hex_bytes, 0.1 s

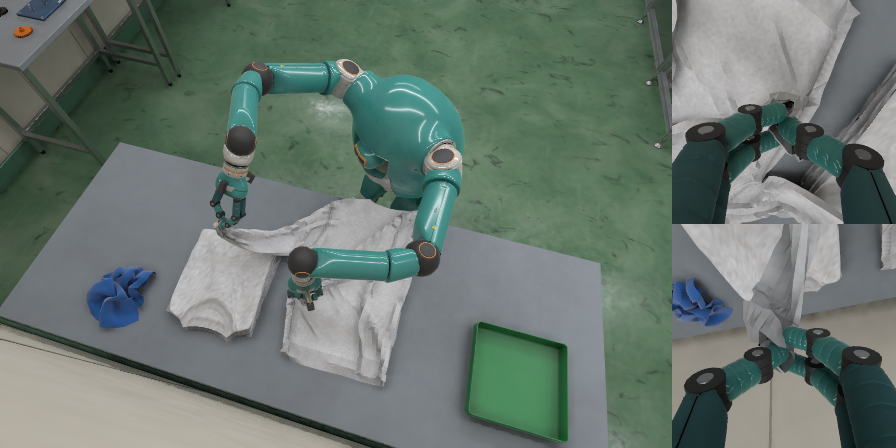R -294 895 486, -30 81 -50, 86 1 -50, 0, tips 0 -5 143, 12 6 146, -12 5 145. L -78 1052 328, -3 100 -4, -98 -3 -21, 0, tips 0 4 142, 12 -6 145, -12 -7 145. Base. Camera 1218, 1 88 47, 100 -1 0

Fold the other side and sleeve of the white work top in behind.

800800800800800800FFF8008008008008008008008008007E27CD78E7F581B8CDFFF800800800800800800800800800800800800
